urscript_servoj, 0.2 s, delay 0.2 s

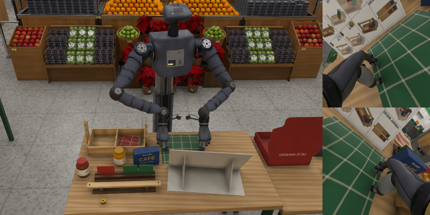R joints 51 41 -97 104 12 -72 101, 476 -170 15, 0 0 -100, 97 -25 0, 41, tips 14 18 124, 24 74 125, 6 75 125, -10 40 66, -21 39 59. L joints 40 26 -73 88 16 -57 56, 535 54 15, 0 0 -100, -97 26 0, 41, tips 15 -19 125, 23 -75 125, 6 -75 125, -10 -40 66, -21 -39 59. Torso joints 850. Base. Camera 1767 -610 1231, -79 25 -56, 29 96 2
servoj([0.8945, 0.7099, -1.6863, 1.8189, 0.2117, -1.2516, 1.7640]) # right
rq_move(146) # right
set_thumb([0.014, 0.018, 0.124]) # right
set_index([0.024, 0.074, 0.125]) # right
set_middle([0.006, 0.075, 0.125]) # right
set_ring([-0.010, 0.040, 0.066]) # right
set_little([-0.021, 0.039, 0.059]) # right
servoj([0.6961, 0.4454, -1.2727, 1.5409, 0.2773, -0.9928, 0.9697]) # left
rq_move(146) # left
set_thumb([0.015, -0.019, 0.125]) # left
set_index([0.023, -0.075, 0.125]) # left
set_middle([0.006, -0.075, 0.125]) # left
set_ring([-0.010, -0.040, 0.066]) # left
set_little([-0.021, -0.039, 0.059]) # left
set_torso([0.850])
set_base([0.000, 0.000, 0.0000])

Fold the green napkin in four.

servoj([0.8933, 0.7042, -1.6864, 1.8108, 0.2132, -1.2504, 1.7630]) # right
rq_move(184) # right
set_thumb([0.015, 0.026, 0.125]) # right
set_index([0.024, 0.067, 0.125]) # right
set_middle([0.006, 0.068, 0.125]) # right
set_ring([-0.010, 0.040, 0.065]) # right
servoj([0.6947, 0.4429, -1.2737, 1.5355, 0.2758, -0.9910, 0.9702]) # left
rq_move(185) # left
set_thumb([0.015, -0.026, 0.125]) # left
set_index([0.023, -0.067, 0.126]) # left
set_middle([0.006, -0.067, 0.125]) # left
set_base([0.000, 0.000, 0.0004])
